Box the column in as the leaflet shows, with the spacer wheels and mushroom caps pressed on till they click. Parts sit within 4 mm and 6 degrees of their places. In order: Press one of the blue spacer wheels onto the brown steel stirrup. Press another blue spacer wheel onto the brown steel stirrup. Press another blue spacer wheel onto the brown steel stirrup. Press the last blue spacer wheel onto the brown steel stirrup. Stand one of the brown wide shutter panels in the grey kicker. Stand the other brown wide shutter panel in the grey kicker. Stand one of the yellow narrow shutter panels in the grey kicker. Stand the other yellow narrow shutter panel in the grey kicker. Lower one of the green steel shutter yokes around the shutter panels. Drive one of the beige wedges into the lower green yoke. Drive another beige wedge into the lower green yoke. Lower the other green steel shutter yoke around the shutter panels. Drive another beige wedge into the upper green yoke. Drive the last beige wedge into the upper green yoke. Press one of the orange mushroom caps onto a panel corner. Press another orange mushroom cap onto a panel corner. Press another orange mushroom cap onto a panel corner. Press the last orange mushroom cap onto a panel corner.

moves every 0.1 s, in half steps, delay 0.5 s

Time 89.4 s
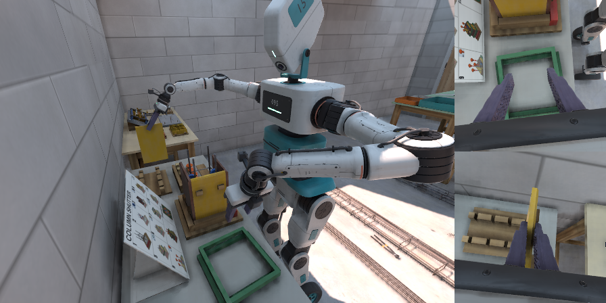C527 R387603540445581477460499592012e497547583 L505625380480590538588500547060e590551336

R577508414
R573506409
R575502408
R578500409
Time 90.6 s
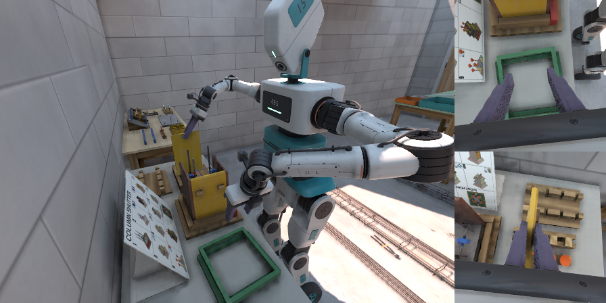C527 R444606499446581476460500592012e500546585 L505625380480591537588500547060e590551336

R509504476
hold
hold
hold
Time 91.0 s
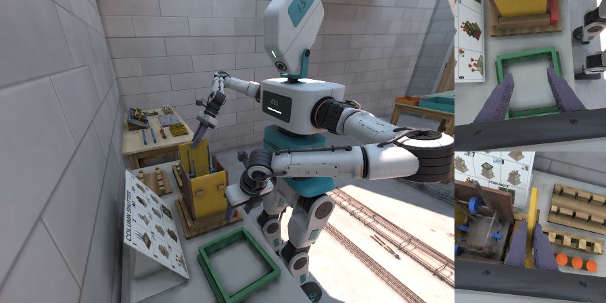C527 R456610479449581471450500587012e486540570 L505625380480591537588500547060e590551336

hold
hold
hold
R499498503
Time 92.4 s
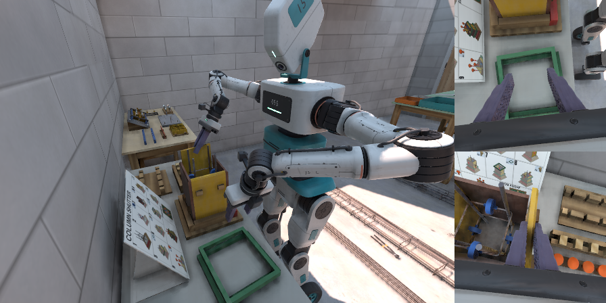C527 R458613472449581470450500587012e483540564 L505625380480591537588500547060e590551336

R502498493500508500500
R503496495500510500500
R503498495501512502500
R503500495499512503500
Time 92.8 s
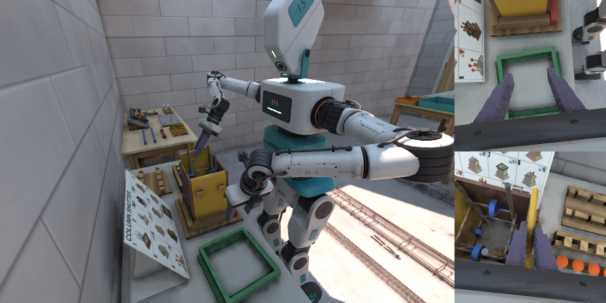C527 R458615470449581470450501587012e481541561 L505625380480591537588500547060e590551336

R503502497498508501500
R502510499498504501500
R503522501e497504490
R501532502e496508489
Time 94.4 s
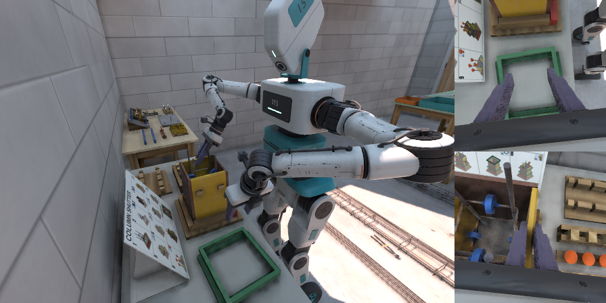C527 R459625468446580476461501592012e476545552 L505625380480590538588500547060e590551336

R500500500
hold
R500498500
hold
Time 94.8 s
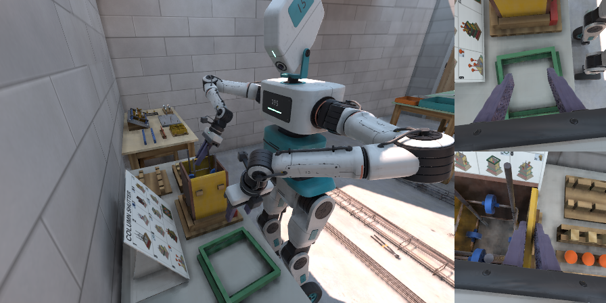C527 R459625468446581477461501592026e476545551 L505625380480591538588500547060e590551336

R500498500
hold
hold
R501468502 L499508490495484497474
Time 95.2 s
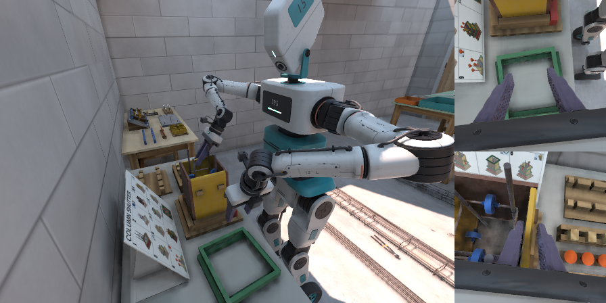C527 R459625468446581477461500592025e476545551 L505625380480591538588500547060e590551336

R503434503500498500500 L499518477492466494500
R507412508503486497500e528450541 L506528467489450491500
R513406513508472491500e541448560 L512534458488438489500
R529410505512456486500 L517536456489432487500
R542418488515442482500 L519538456491430484500e496494501
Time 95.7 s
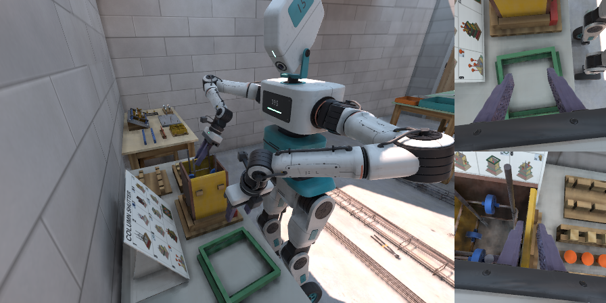C527 R459624468446581477461500592025e476543552 L505626380480591537587500549060e591551336

R546440455518436484500 L521540455492430482500
R545464426521434487500 L519540456494432481500
R542484410523434488500e466466397 L522544457498432480500
R540496409525434492500 L520546460499430479500
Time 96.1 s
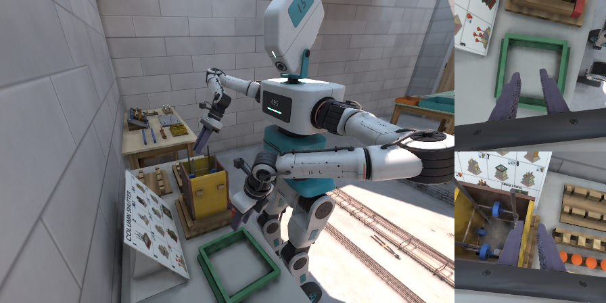C527 R462604470453584472447499585025e484533563 L507632372475595519561500580034e593552336

R537500414524434496500 L520546466502430480500
R534500417523436499500 L520550472503434482500
R531500416524436503500 L520562472504448486500
R530504417523436505500e510496368 L518576473504466492500
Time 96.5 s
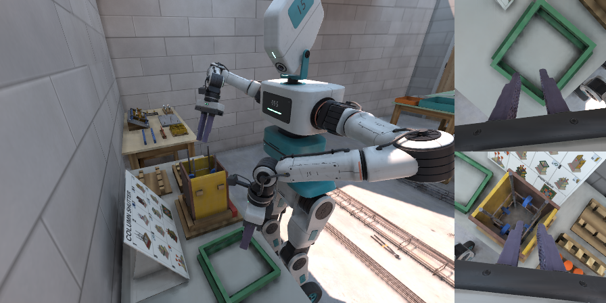C527 R471592459479593469413497550025e481527551 L511641362483598502512500599034e589551336

R527504415521436508500e523498372 L511572482501484497500
R523502417521436512500e534504373 L502558493500496500500e488532502
R523514417518436515500e543510381 L499532498e496524501
R520530420516434518510 L499510498
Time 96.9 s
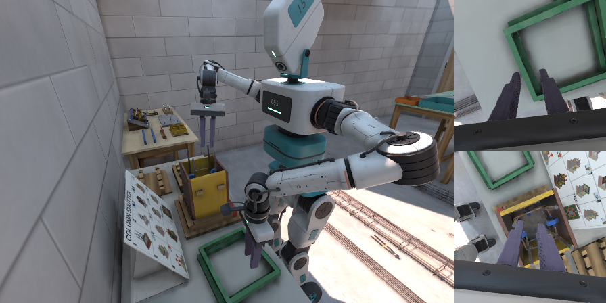C527 R479592440495598481400495501025e477525523 L515652355497600499462500592034e582554337

R514550432515434520500
R508570447512436523500
R505586465508436525500e519528460
R504594480504436526500e505526482
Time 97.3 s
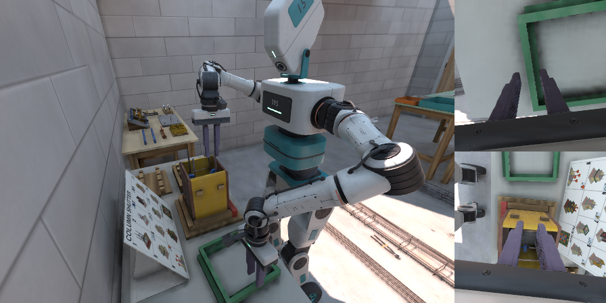C527 R484593421495600497412494452025e484526494 L517667352500600500451500587034e579559337

R500594487502434525500e496526493
R498592488500434525500e494526496
R498590486498436526500e493526498
R501592485495436525500e485542505
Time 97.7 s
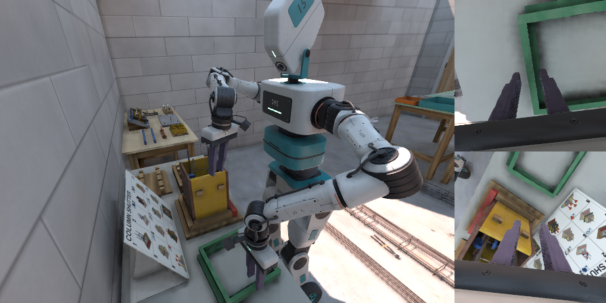C527 R487606406480598503447492415035e491533478 L517667351500600500452500588034e579559337

R501592483490436522500e475558514
R501594483490440520500e473576519
R502598487492460513500
R503600491496480506500e489616518
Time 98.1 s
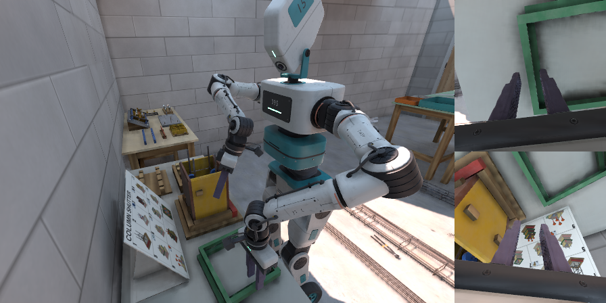C527 R487626403462592491497489401035e491539476 L517667351500600500452500588034e579559337

R501584496e494612521
R497562505
R499530503
R500508500
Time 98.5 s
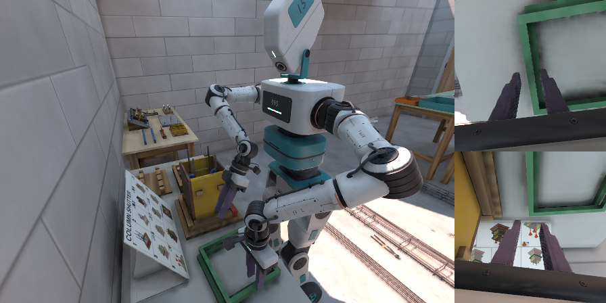C527 R488647399457584467543487411035e486555479 L517667351500600500452500588034e580560337

hold
hold
R499526498e503536510 L503524501
R501550496e511558509 L503546501
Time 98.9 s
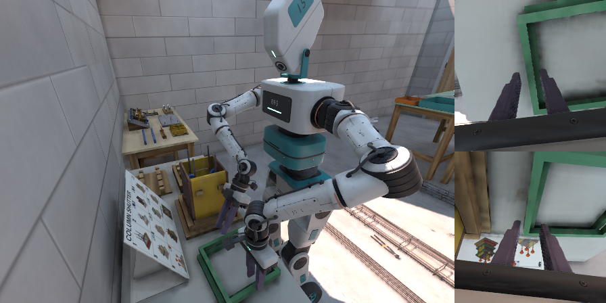C527 R488664399458583464548487413035e486571481 L517667351500600500452500588034e579559337

R501552497498500501500e514548504 L501546502
R504536499e512538504 L498532501500498500500
R503518501 L500516500
L500506500500500500500
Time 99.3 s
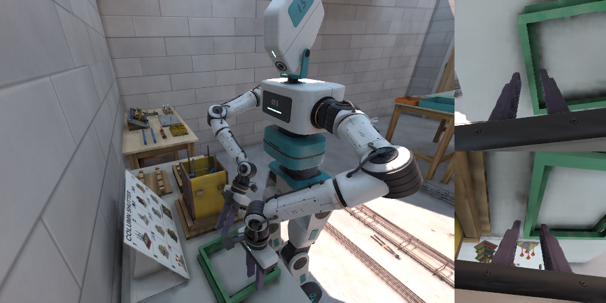C527 R488664398458583464548486413035e487574482 L517668351500600500452500588034e579560337

L500500500
R500500500500500500465 L500500500500500500466
hold
R498502501
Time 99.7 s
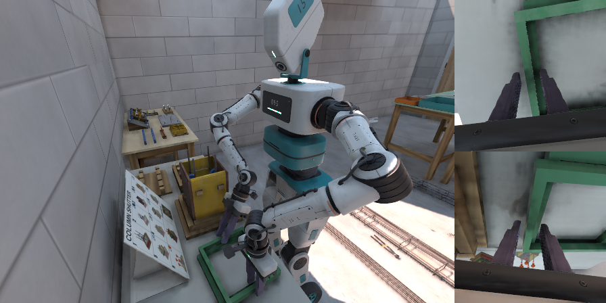C527 R489675398458583463548486413035e489583483 L517676352500600500451500587034e575563338

hold
hold
hold
hold
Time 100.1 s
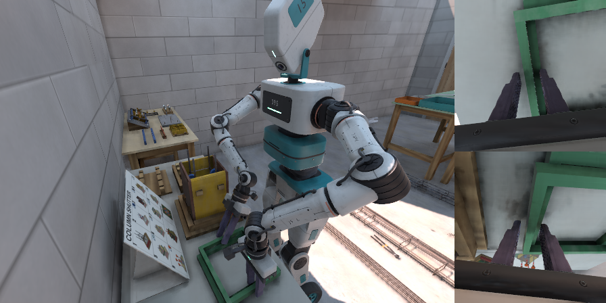C527 R488675398458583463548486413035e489583483 L517677352500600500451500587031e575563338

hold
hold
hold
R499492498 L500492500
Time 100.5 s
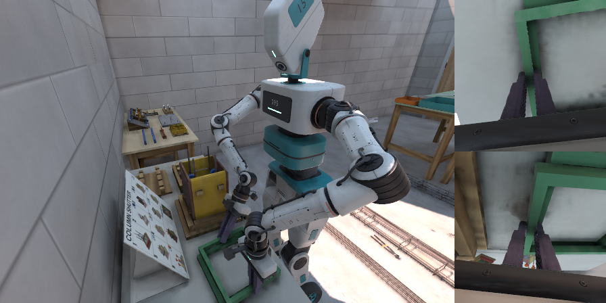C527 R488675398457583464548487413016e489582482 L517677351500600500451500587014e575563338

R499484498 L500482500
R499472498 L499474498
R502466499 L500468500
R504448501 L497452499
R503430503497502497500 L494436500501502502500
R502416499494502496500 L496420499
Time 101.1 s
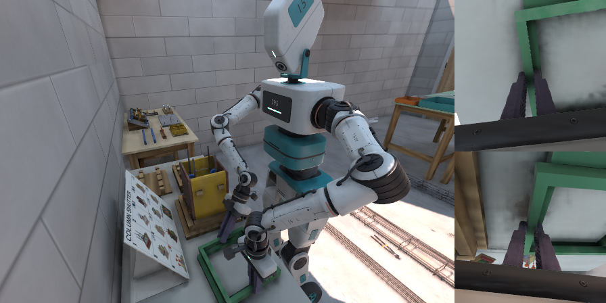C527 R488674398457583464548488413015e489582482 L517676352501600499451501587014e576563338

R501406497494502496500 L497410497500502500500
R501402502495502497500 L496406499
R498402507495502497500 L493406504500502500500e515468499
R494402515495504497500 L491406511e511466501
